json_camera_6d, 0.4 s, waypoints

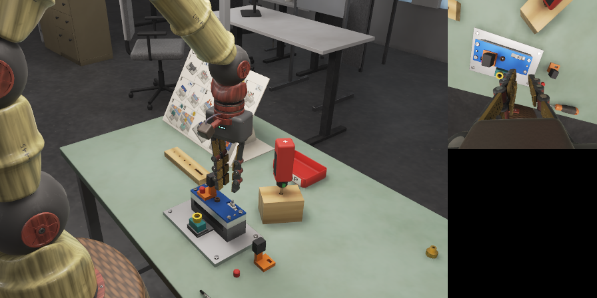R 11 74 973, 0 86 50, 84 27 -47, 24. Camera 735, 0 -86 -51
{"arm": {"position": [0.011, 0.074, 0.973], "rotation": [0.547, -0.423, 0.722, 0.837, 0.273, -0.474], "gripper": 0.024}}

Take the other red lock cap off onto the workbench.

{"arm": {"position": [-0.012, 0.049, 0.990], "rotation": [0.039, -0.504, 0.863, 0.999, 0.017, -0.035], "gripper": 0.024}}
